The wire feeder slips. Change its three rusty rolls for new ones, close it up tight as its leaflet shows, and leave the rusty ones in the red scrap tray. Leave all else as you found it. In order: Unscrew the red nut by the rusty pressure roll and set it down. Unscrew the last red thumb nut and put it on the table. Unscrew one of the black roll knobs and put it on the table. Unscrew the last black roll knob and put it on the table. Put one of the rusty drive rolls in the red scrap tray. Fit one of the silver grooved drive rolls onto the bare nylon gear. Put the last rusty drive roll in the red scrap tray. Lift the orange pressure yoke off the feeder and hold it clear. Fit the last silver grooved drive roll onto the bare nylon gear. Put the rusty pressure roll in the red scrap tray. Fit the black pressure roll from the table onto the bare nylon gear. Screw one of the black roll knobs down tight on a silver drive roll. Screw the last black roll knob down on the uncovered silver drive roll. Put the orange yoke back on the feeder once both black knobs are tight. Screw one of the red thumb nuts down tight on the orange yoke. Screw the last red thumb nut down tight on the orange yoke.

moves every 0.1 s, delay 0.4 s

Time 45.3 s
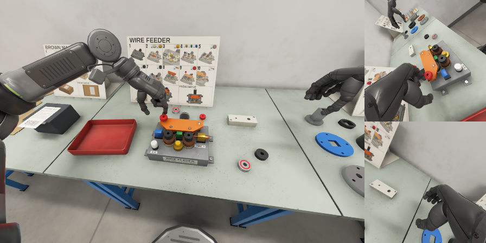C545 R600559324486599503512498599058t515511624i521583626m504583625r488584622l473585609e630544231 L472572333493600501400493507026t515480624i514423626m506456574r490460566l479461560e390540295 E508535

L521499502i499497500e515494512
L517500512i499496500
L508499519i499496500
L497499523i498497500
L486499518
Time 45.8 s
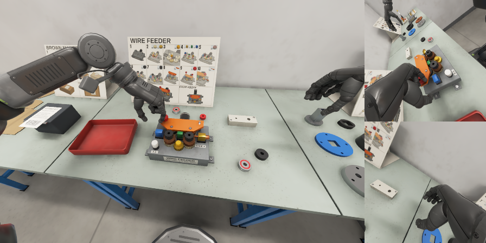C545 R600559324487599503512498599058t515511624i521583626m504583625r488584622l473585609e631544231 L474572325493600501401493507022t515480624i516430625m506456574r490460566l479461560e388539293 E508535

L478499509
L477499496i500503500
L481498485i500504500
L491499478i501506500
L502499474i502504500
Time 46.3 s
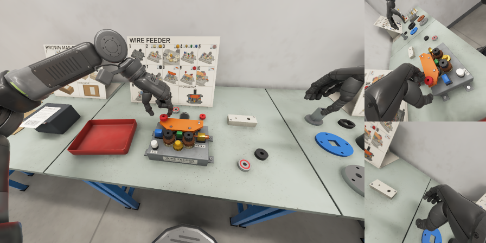C545 R600559324486599503512498599058t515511624i521583626m504583625r488584622l473585609e630544231 L476572333493600500401493507026t515480624i514422625m506456574r490460566l479461560e392539297 E508535

L513500480e501496500
L520500490i501499500e509494507
L520499502i500498500
L516499512
L508498519i499497500
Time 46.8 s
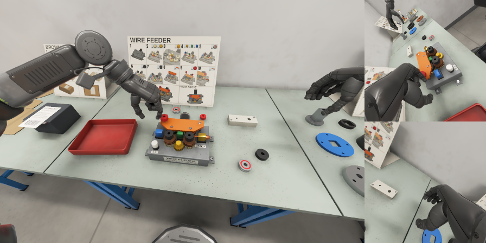C545 R600559323487599503512498599058t515511624i521583626m504583625r488584622l473585609e631544231 L470571327493600501400493507023t515480624i515428625m506457574r490460566l479461560e387540292 E508535

L497499523i498498500
L486499518i498501500
L478499509i499503500
L477499496i499504500
L480499486i500506500
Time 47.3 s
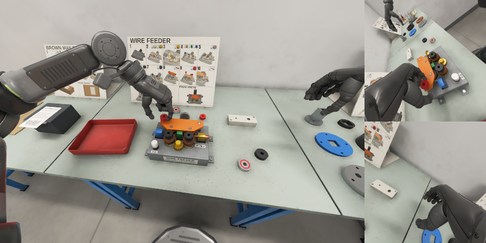C545 R600559324487599503512498599058t515511624i521583626m504583625r488584622l473585609e630544231 L478571329493600500401493508025t515480624i516424625m506456574r490460566l479461560e392539297 E508535

L490499478i501507500e487498488
L501499474i501505500
L512499480i501501500
L520500490i501499500
L521499502i500498500
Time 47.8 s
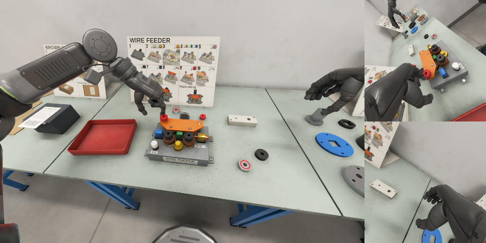C545 R600559324487599503512498599058t515511624i521583626m504583625r488584622l473585609e630544230 L470571332493600501400493506025t515480624i513424625m506457574r490460566l479461560e388540293 E508535

L517499512
L510499514i499496500
hold
hold
Li499501500
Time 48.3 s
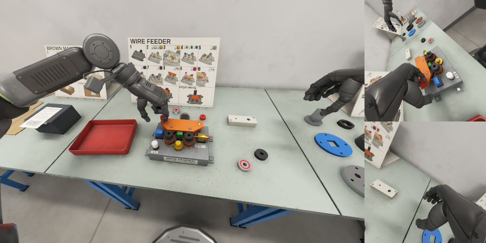C545 R600560324487599503512498599058t515511624i521583626m504583625r488584622l473585609e630544231 L476572326493600500401493507023t515480624i516429625m506456574r490460566l479461560e389539295 E508535

hold
L498498501
L495499509i500503500
L489499515
L482500512i500504499
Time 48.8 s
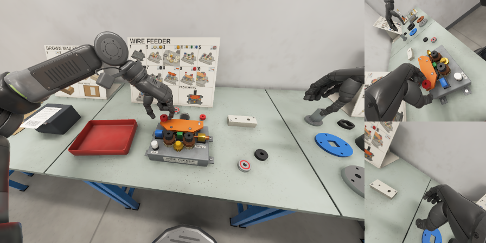C545 R600560324487599503512498599058t515511624i521583626m504583625r488584622l473585609e630544231 L479572329493600500401493507025t515480624i515424625m506456574r490460566l479461560e393539297 E508535

L477499503i500506499
L478499491e484500487
L484499482i501507499e485498487
L496499476i502506500
L507499476
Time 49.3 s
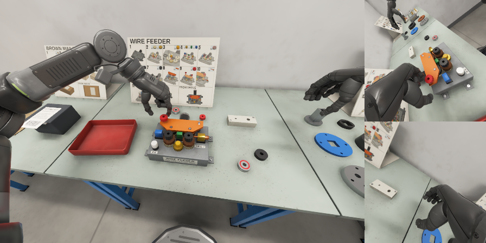C545 R600560324486599503512498599058t515511624i521583626m504583625r488584622l473585609e630544231 L475572334493600500401493507026t515480624i514422626m506456574r490460566l479461560e392540297 E508535

L516499486i501500500
L521499496i500498500
L519499507i499497500
L513499515i499496501
L502499521i498495501
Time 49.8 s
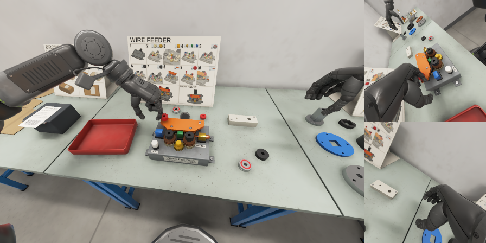C545 R600559323487599504512498599058t515511624i521583626m504583625r488584622l473585609e631544231 L471571326493600501400493507023t515480624i515429625m506457574r490460566l479461560e387539292 E508535

L491500522
L479499518
L473499509i499503499e489500491
L474499492i500504499
L482498477i500502500
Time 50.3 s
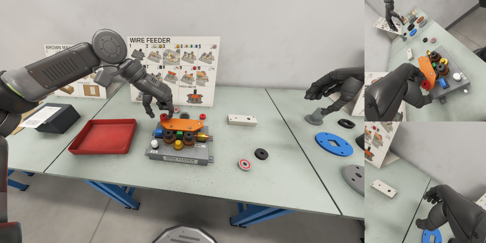C545 R600559324487599503512498599058t515511624i521583626m504583625r488584622l473585609e630544231 L478571330493600500401493508026t515480624i516423626m506456574r490460566l479461560e393539297 E508535

L495499470
L509499472
L522499482
L529499495
L527499510e522494518
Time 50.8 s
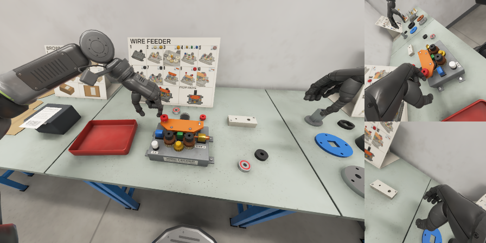C545 R600560324487599503512498599058t515511624i521583626m504583625r488584622l473585609e631544231 L468572331493600501400493507025t515480624i515425625m506456574r490460566l479461560e387540292 E508535

L520500519500500499500t500498501i500504500e519496515
L510501515500500495500t501497500i501505499m500500499
L503501506500503493500t501492499i501510498m500500497r500500498l500500498
L499501500500513495500t500498500i500503500m501500500r500500501l501500500
L499500499500524497500t500499500m500500501r500500501
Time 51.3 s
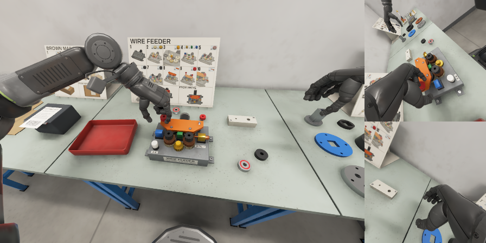C545 R600560324487599503512498599058t515511624i521583626m504583625r488584622l473585609e630544231 L478571325493600500401493507025t515480624i515425626m506456574r490460566l479461560e391539295 E508535

L500500499500530499500t500498501i500501501m500500502l500500501
L500499499500528500500i500504500
L500499499500518500500t500496500i500505500
L499498499500507500500t499500500i500505500
Li500505500
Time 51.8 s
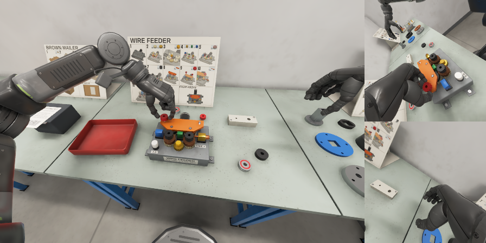C545 R600559324487599504512498599058t515511624i521583626m504583625r488584622l473585609e631544231 L481572329500600500403500524017t515476624i515430625m506457573r490460566l479461559e395542299 E508535

Lt500496499i500503499
Lt501490498i501508498m500500498r500500498l501500498
Lt501485496i502513495m500500497r500500497
Lt501485496i502514495l501500497
L499499499500487500500t501485496i502515495m500500497r500500497e491495494
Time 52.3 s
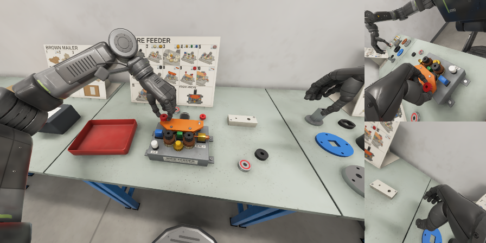C545 R600559324487599503512498599058t515511624i521583626m504583625r488584622l473585609e630544231 L481572329500600500413500549014t515475625i515434626m506457574r490460566l478461560e400543302 E508535

L499499499500468500500m500500497r500500497l500500497
L498499499500453500500t501487497i501512497m500500497r500500497
L498499499500447500500t501489498i501510498m500500497r500500497l500500498e472487476
L499499499500448499500t502488497i502512497m500500497r500500497l500499498
L499499499501449499500t502487497i502515496m500500497l500499498
